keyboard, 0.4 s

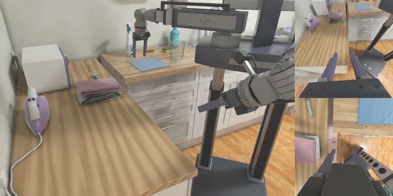R -48 391 1310, -6 99 13, 91 0 42, 55. L 172 305 532, -37 63 68, 88 0 48, 40. Camera 1472, 0 47 89, 100 0 0

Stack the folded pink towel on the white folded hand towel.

esc
